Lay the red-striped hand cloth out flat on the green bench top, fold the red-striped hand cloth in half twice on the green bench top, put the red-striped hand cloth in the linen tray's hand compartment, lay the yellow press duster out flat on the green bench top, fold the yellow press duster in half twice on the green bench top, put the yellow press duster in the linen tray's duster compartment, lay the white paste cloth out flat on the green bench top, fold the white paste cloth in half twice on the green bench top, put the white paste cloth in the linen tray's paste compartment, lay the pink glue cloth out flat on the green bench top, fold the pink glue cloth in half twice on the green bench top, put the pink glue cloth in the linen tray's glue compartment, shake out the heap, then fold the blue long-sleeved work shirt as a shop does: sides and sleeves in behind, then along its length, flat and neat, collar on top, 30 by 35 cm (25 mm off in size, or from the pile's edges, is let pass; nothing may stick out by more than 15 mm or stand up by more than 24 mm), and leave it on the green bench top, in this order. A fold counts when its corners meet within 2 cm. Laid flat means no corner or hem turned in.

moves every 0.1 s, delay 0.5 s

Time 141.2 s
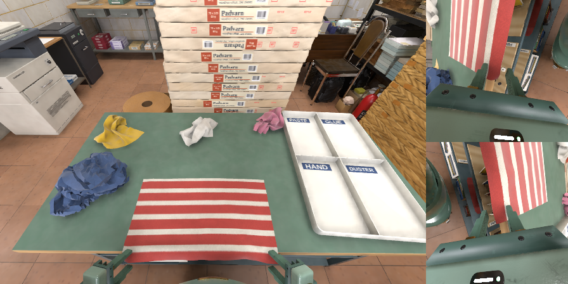C548 R549662271466567565502431572039e612589192 L440662274527570566497569428040e375574243 E500548

hold
hold
R500500503500500499504 L499499504500500499504e500498505
R500501507 L498499507
R501501509 L499499509
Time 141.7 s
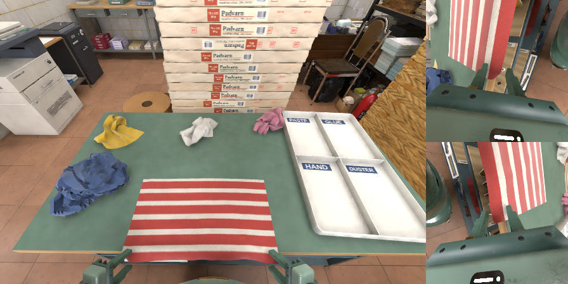C548 R549661271466568565502431573039e613589192 L440662274527571565498568427040e375573243 E500548

R501501508 L499499509500501500500
R501501508500499500500 L499499508501501500500
R501500508500499500492 L499499508501500500492
R500498505 L500497504
R500496501500500500493 L500496500500500500487
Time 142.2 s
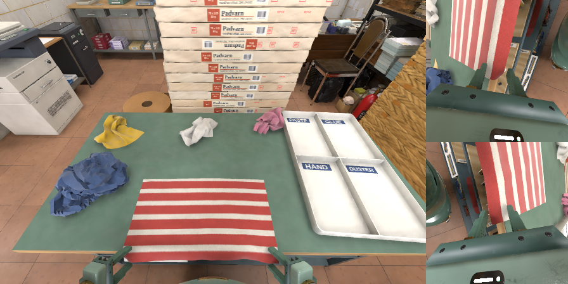C548 R549661273466568565502431573043e613590194 L439661276528571565498568427044e374572245 E500548

R500495497 L500496498
R500495496500500500493 L500495498500500500493
R500495497 L500495498
R500496498500500500492 L500495498500500500493
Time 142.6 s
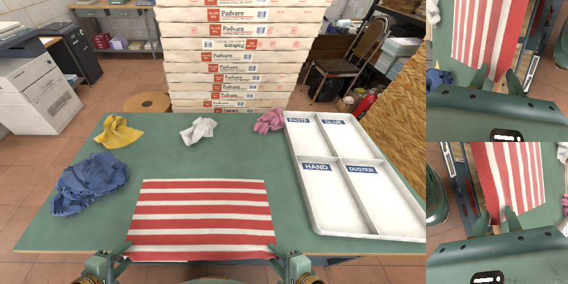C548 R549661276466568565501431573035e614591197 L439660279528570566498569428036e374572245 E500548

R500497499500500500493 L500497498
R500498499500500500495 L500498499500500500493
hold
R500499499500500500495 L500499499500500500495
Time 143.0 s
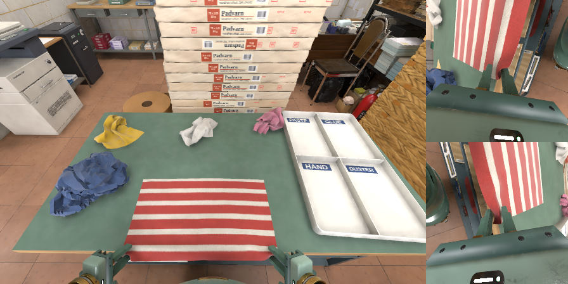C548 R549660276466568565501431573021e615590196 L439659279528570566498569428022e374571245 E500548

R500499499
R500499498 L500499499
hold
hold
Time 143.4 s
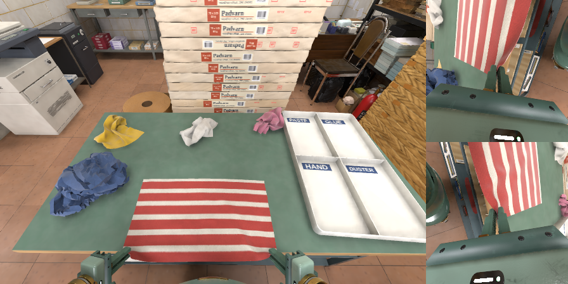C548 R549659275466568565501431573007e615589196 L439657278528570566498569427006e373570244 E500548

hold
hold
hold
hold
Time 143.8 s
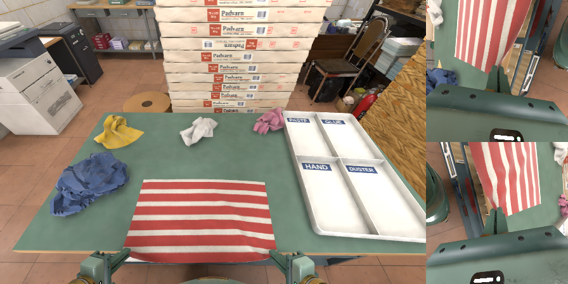C548 R549658275466568565501431573002e616589196 L439657278528570566498569427002e373569244 E500548

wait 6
R501492504497501499500 L500493504496500500500
R501484507494501499500 L499485507492499501500
R502482508492501499500 L499481509491499501500
R502482508492501499500 L499481509491500501500
R501482508492501499500 L498481508491500500500
R501482508491501499500 L498482508491499500500
R501484510491501499500 L499484511490499501500
R501486513490500498500 L500485514490500501500
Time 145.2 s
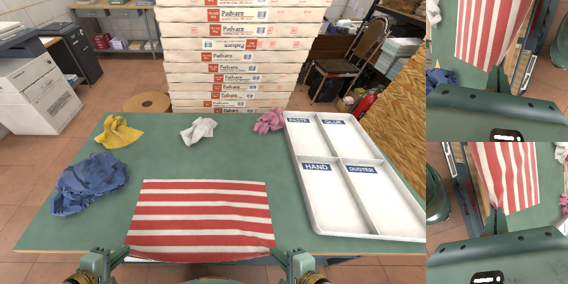C548 R549655276467571562501434575002e618588199 L439654280527574562498565424002e372566244 E500548

R500486514490500498500 L500485515490500501500
R500485514490501499500 L500486515489499501500
R500486513489501499500 L500486515489499501500
R501487513489501499500 L500486515489500501500
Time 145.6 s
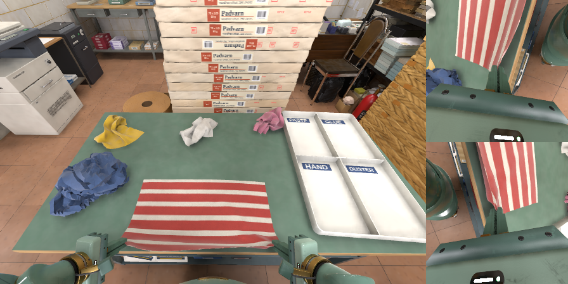C548 R550646280469579552501445584002e623588210 L438646284526583550498552415002e369556243 E500548

R501490516489500499500 L501490517489500501500
R500494520489500498500 L501495520489499501500
R500496522489500498500 L501497521489499501500e507497526
R500496522489501499500 L500497521489500501500
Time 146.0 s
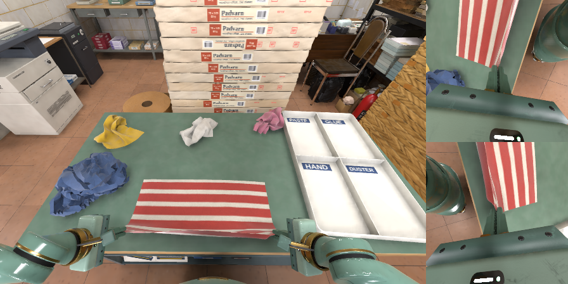C548 R550640286471587541501458591002e623592222 L438640290525590537498539408002e368552245 E500548

R500495521488501499500 L500496521489500501500
R500495521489500499500 L500496521488499501500
R500499521489500498500 L500499522489499501500
R500504521489500498500 L501503523490500501500
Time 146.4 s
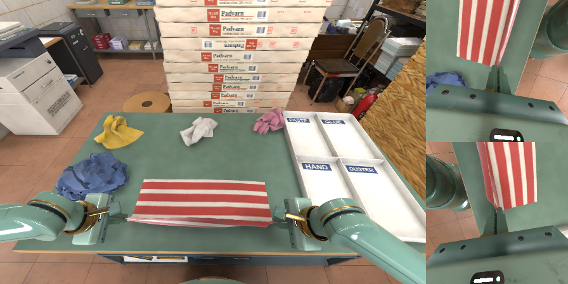C548 R550637292473592528501471596002e621595233 L438637297523594525498526403002e369551251 E500548

R500506520490500499500 L501506522490500501500
R500506521490500499500e485502526 L501506522490500501500
R501506521490500498500 L501505522490500501500
R501506521491500498500 L500505521490500501500
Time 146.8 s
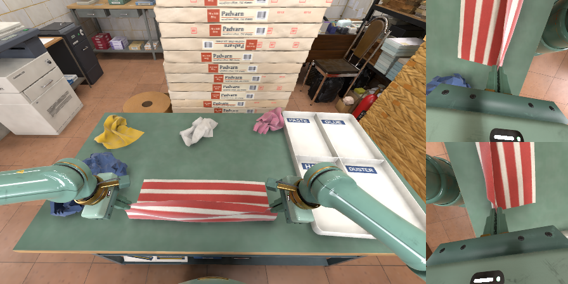C548 R550635302475596513501487599002e617596248 L438636306522597509498510400002e373550262 E500548

R501507518492500498500 L500507519491500501500e519502523
R500510513493500499500 L500510515493500501500
R500511512493500499500 L499512513494500501500
R500512512493500498500 L499513512493500502500
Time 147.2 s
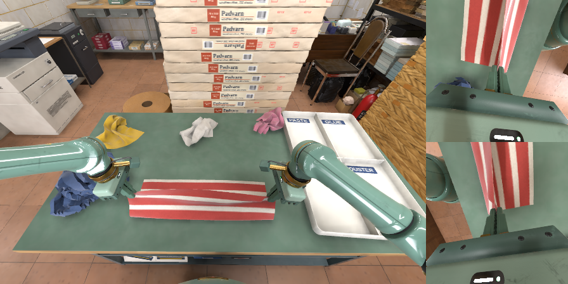C548 R550637311477597498501503600002e612595261 L439638316521598494498494400002e379551273 E500548

R500512513493500498500 L499513514493500502500
R500513513494500498500 L500513514494500501500
R500514511495500498500 L500514512495500501500
R501516509496499498500 L500516511495500502500
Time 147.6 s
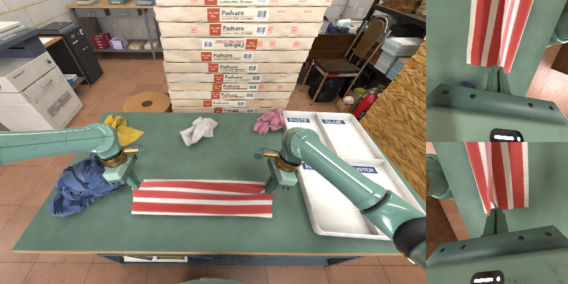C548 R550640318480597485501516599002e605594270 L439641324520596481498481402002e387553283 E500548

R501516509496499498500 L500517511496500502500
R500515508496499498500 L501516510496501501500
R500509505498500498500 L500509506
L500503501
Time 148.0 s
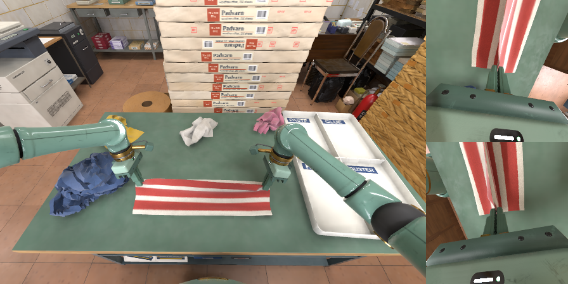C548 R550646324482595474501526596002e598594277 L438647330518594471498471404002e396557290 E500548

hold
hold
R500500500
hold
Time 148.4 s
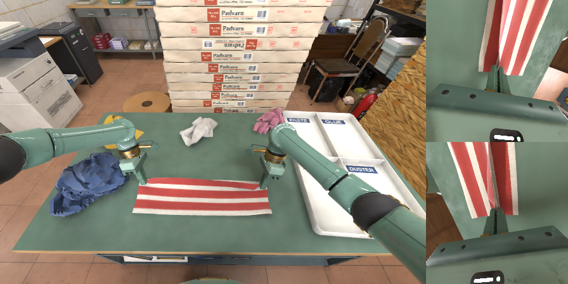C548 R550653328485593467500533594002e590594282 L439654335516592464498464407002e406564295 E500548

hold
hold
hold
hold
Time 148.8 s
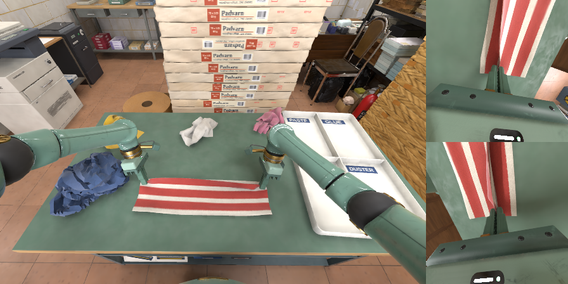C548 R551653328486593468501533594002e589594282 L439655335516592464498464407002e408565295 E500548

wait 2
L500500500
R500502500 L500502501
R500505500 L500504501499500500500
R499506501 L501505502
R499505501500500500514 L501505502501500500515
R500503502504500500506 L500504503504500501506
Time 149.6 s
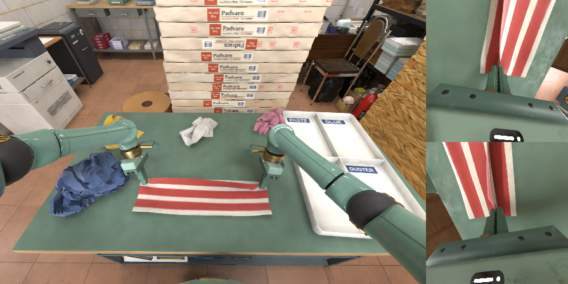C548 R551654328486593467501533594002e589594282 L439655335516592464498464407002e408565295 E500548

R501501503508500500510 L500502504508500501509
R501501503509500500500 L500500504510500500500
R500500504509500500513 L500500504510500499512
R500501505509500500500 L500500505509500500500e489493496
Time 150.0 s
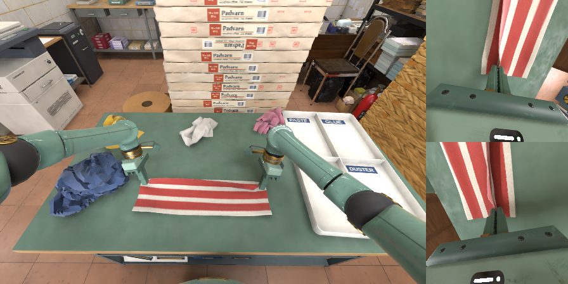C548 R550655329486593467501533594002e588594282 L439657336516591463498463407002e410566295 E500548

R500500507510500500513 L500499506509500500512
R500500508510500500500 L500499507509499500500
R500499508510500500513 L500499507510500500512
R500499508509500500500 L500499507510500500500
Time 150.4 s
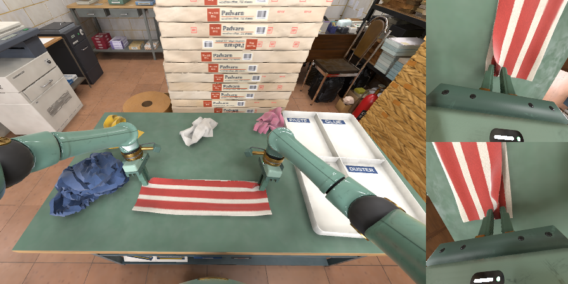C548 R550656330485596476501525597015e590595280 L439658337515595472498472404014e406565294 E500548

R500498506509500500500 L500498506509500499500
R502491501506500499500e505502492 L499492500505500500500
R504485494502500498497 L499485494502500502500
R506482490500500498500 L497481491
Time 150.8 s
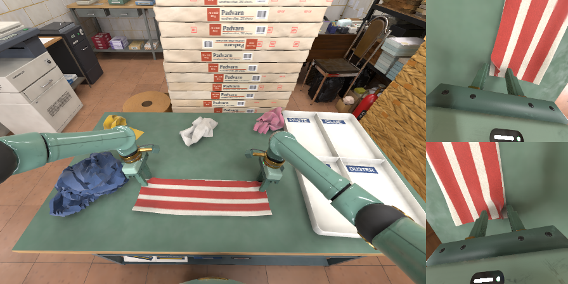C548 R550657333486598489501511599041e593597276 L439658340516598485498485401039e402563292 E500548

R506482489500500498500 L497482491500500502500
R505481490500500497500 L496482491500500503500
R504483491 L497483492
R503489495499500499500 L498489494499500501500
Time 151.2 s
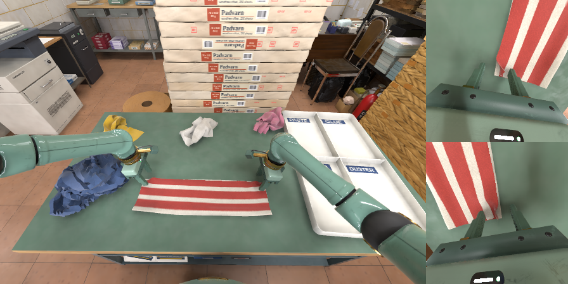C548 R551655335486599501501499600054e595598273 L439656342516599496498497400050e398561290 E500548

R501496498499500499503 L499496497499500501500
hold
hold
R500500499500500500495
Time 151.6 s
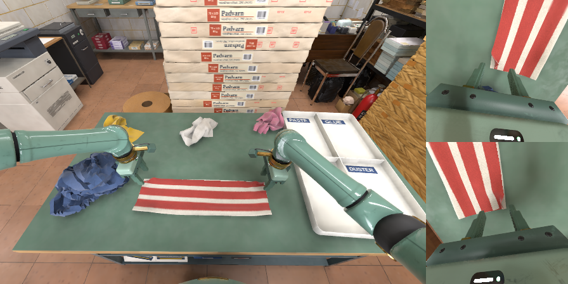C548 R553648331490599502501498600051e600597272 L437649339512599498498498400050e393556288 E500548

hold
hold
hold
R494505494500500498475 L506506493500500502474e504499504
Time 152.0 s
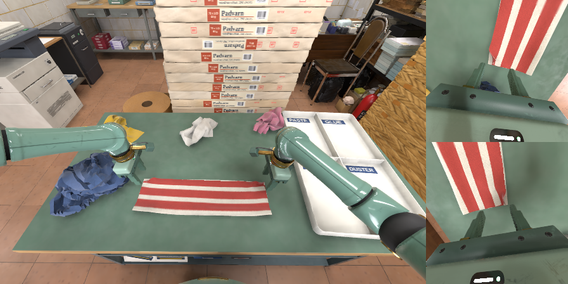C548 R554645330491600501501499600054e601596272 L437646337511599497498497400050e392554287 E500548

R489512488500500496460 L512512485500500505460
R486515485500500494476 L514514481500500506461
R487514486500500494500 L512515481500500505500
R492515493 L506515490500500503500
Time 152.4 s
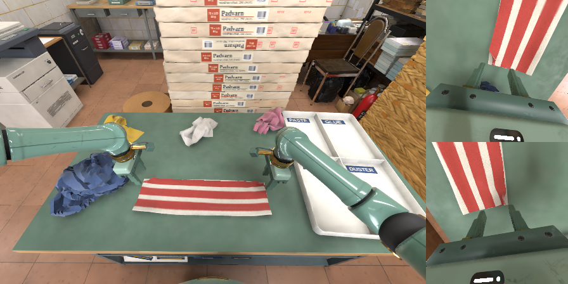C548 R554645330491600501501499600049e601596272 L437646337511599497498497400050e392554287 E500548

R498516501 L501515499
R501516505 L499516504
R502514505 L499515505
R504508507 L497509507
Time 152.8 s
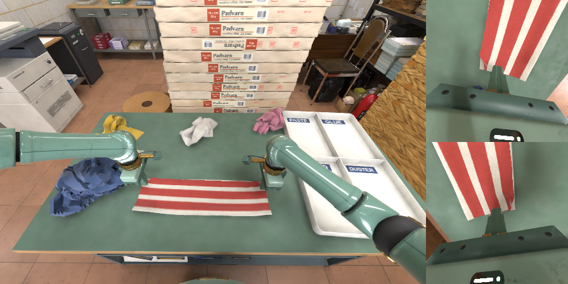C548 R549650325498600501501499600000e599598271 L441651331504600497499497400000e395554289 E500548

R506503509 L494502509
R507500510 L493499510
R507500509 L493500510
R508500510 L493500510
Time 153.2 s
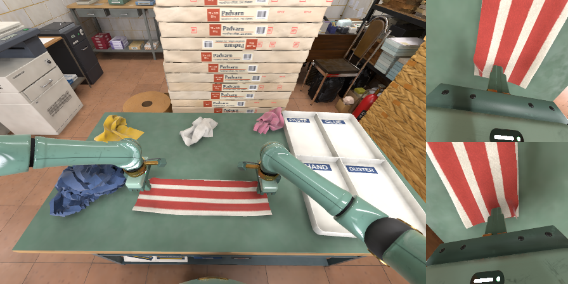C548 R548657325500600500501500600000e595600271 L442658331502600497498497400000e398558291 E500548

R507499511 L493500510
R506499511 L492499510
R506500511 L493499510
R506500510 L493499511
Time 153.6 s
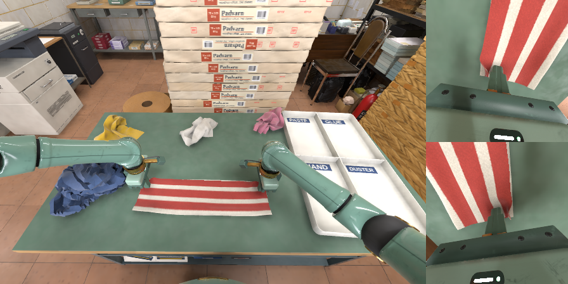C548 R551659329499600501501499600000e595600272 L440659335502600497498497400000e399560291 E500548

R506499510 L493500511
R507499510 L492500510
R507499509 L493498509
R505494507 L495494507
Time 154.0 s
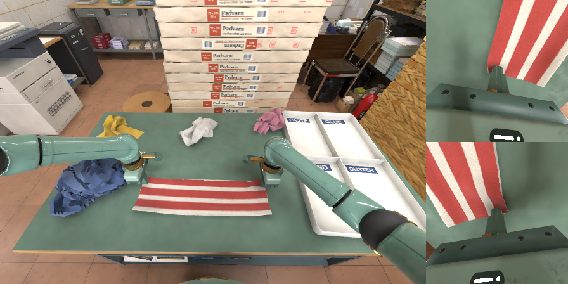C548 R554659334499600501501499600000e594598274 L436659339502600497498497400000e400561291 E500548

R503488505 L497489505
R503485504 L498486504
R501485501 L499485502
R495483488 L503482488e489484497
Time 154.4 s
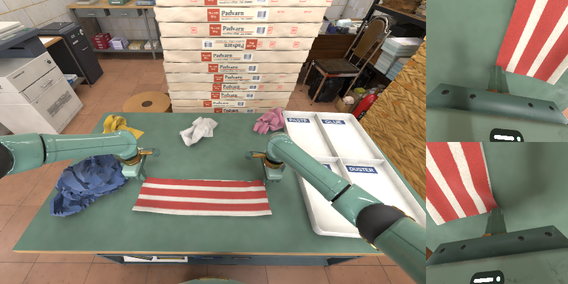C548 R557659338499600500501500600000e593597276 L433659344503600497498497400000e401562292 E500548

R490480474 L508479473
R486478465 L510477465
R485479466e511502489 L510478466
R490487479 L507486478
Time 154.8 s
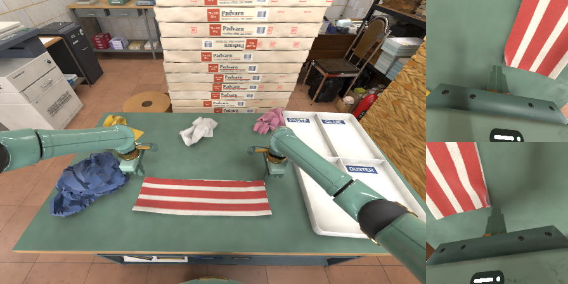C548 R558653340499600501501499600000e594595278 L432654346502600497498497400000e400559292 E500548

R496495492
hold
hold
R493503497500506500500 L505502498500505500500
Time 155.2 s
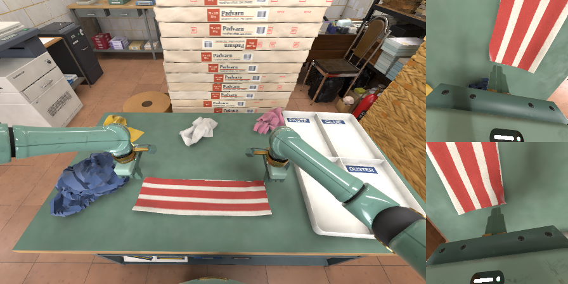C548 R553645330499600502501498600000e599595275 L435646336502600498498498400000e394553289 E500548

R486505496500512500500 L509505496500510500500
R483507496500515500500 L511506495500512500500
R483507496500515500500 L512506496500512500500
R483506495500515500500 L512506496500512500500
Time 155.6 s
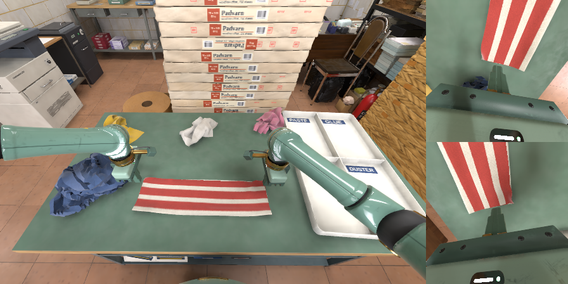C548 R552643326500600501501499600000e600595273 L437644332502600497499497400000e391550287 E500548

R483505495500515500500 L511506495501512501500
R483505495500515500500 L511505495501512500500
R483505495500515500500 L511505495500511500500
R483505495500515500500 L512505495500511500500
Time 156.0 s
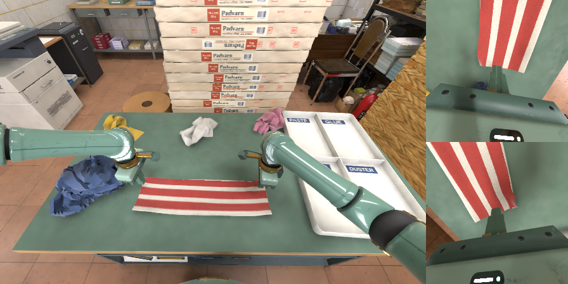C548 R546645325500600501518499598000e597597274 L440646330502600497485497401000e393552288 E500548

R483506495500515500500 L511506495500512500500
R483506495500515500500e485508497 L511506495500512500500
R483506495500515500500 L511506495500512500500
R483505495500515500500 L511506495500512500500
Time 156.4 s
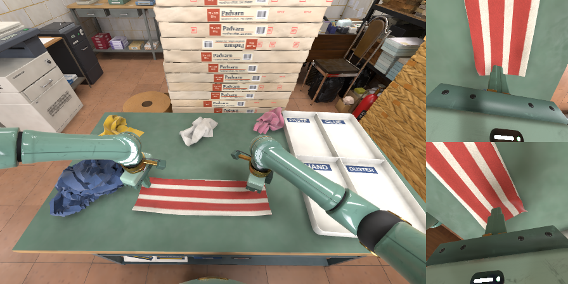C548 R539648323500600501540499592000e592599274 L446648329501600497468498405000e395554290 E500548

R484506495500514500500 L510506495500511500500
R490508497500508500500 L506508497e507503504
R497510499501503500500 L502510499500502500500
R499512500 L500511500
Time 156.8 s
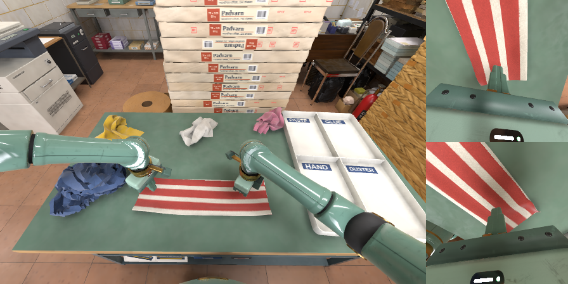C548 R531651322500600500559499581000e587601274 L451651326500600497452497413000e398556292 E500548

R500512500 L500512499
R500511500 L500512500
R500510500 L500511501
L500507500
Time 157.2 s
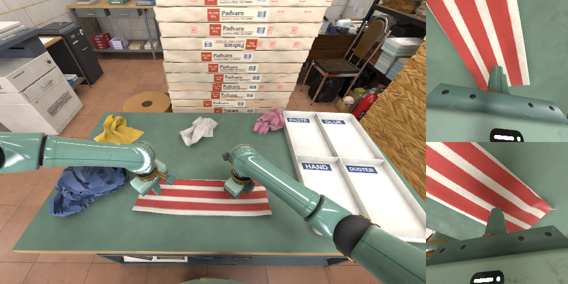C548 R526654320501600500571499570000e581604273 L454655325500600497441497419000e401558293 E500548

hold
hold
R503501504500497500500 L503502495500497500500
R506501509501493500500 L506502491500493500500
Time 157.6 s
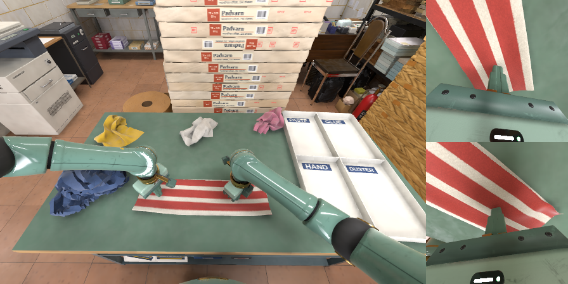C548 R526659321501600501572499570000e580605272 L454660325500600497441497419000e403562294 E500548

R508501512502492500500 L508502489500492500500
R508501512502492500500 L508502489500492500500
R508502511502492500500 L508502488500492500500
R507502511502492501500 L508502488499492500500
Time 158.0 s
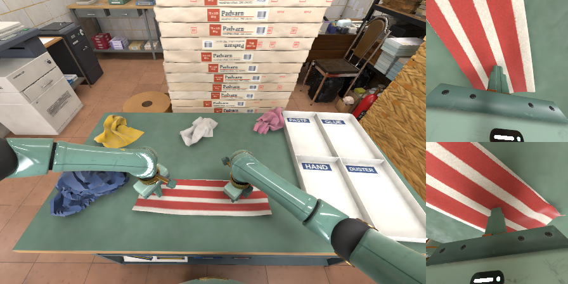C548 R526660321500600501570499571000e580605272 L454660325500600497442497418000e403562294 E500548

R507502511502492500500 L509502489499492500500
R506502512502492500500 L510502489499492500500
R506502512502492500500 L510502489500492500500
R506502511502492500500 L509502489500491500500
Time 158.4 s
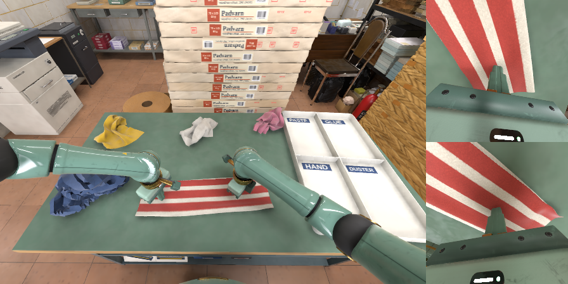C548 R529660326500600504561497579000e582603274 L457660321500600498452498412000e404562294 E500548

R506502510502492499500 L510502489499492500500
R506502511503491499500 L510502489499492500500
R505502512503491500500 L511502489500492500500
R504502511502492500500 L511502489500492500500
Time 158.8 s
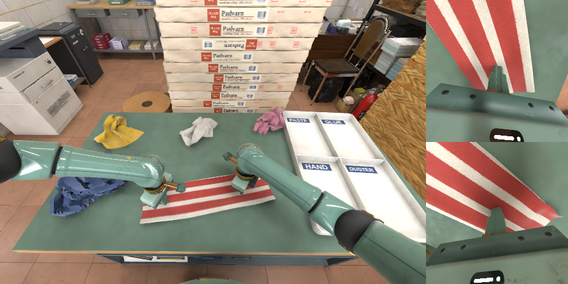C548 R531660330499600506553496585000e583602275 L461660317500600497461498408000e405563294 E500548

R504502511502492500500 L512502489499492500500
R504502511502492499500 L512502489499492500500
R504502511502492499500 L512502489500492500500
R503502510502492500500 L511502490500492499500
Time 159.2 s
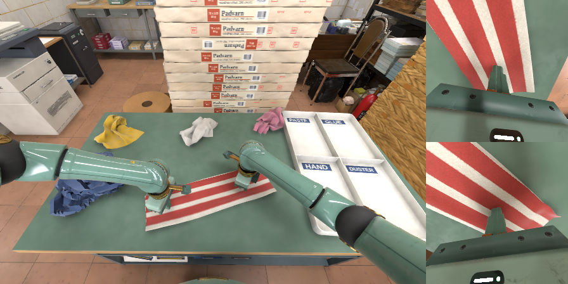C548 R533659334498600508542493590000e583600277 L464660313500600497473498404000e406564295 E500548

R502502507502495500500 L507502493499495499500
L503501497499498500500
hold
R501502500
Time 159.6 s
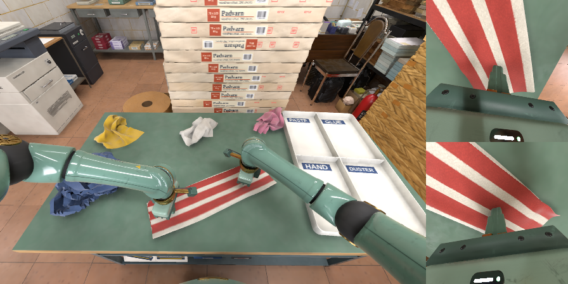C548 R534659339498599510531491594000e583599279 L469660309500600498484498401000e409565296 E500548

L501502499
R501502504501497500500 L506501496500497500500
R501502507502494499500 L510501493500493500500
R502502509502492499500 L513501492500492500500
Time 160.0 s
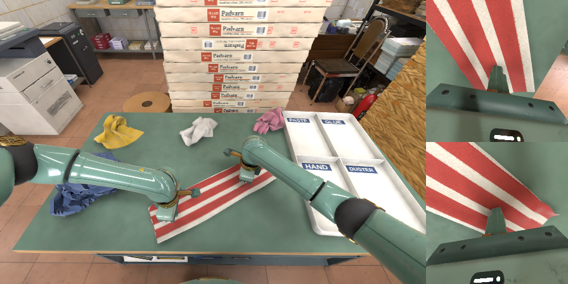C548 R534659341497599512526489596000e583598280 L471660307501600497490497400000e410566296 E500548

R502502509502492500500 L513501492500492500500
R502502510502492500500 L513501492500492500500
R502502510503492499500 L513501491499492500500
R501502509503492499500 L514501492499492500500
R501502509502492499500 L514501493500492500500
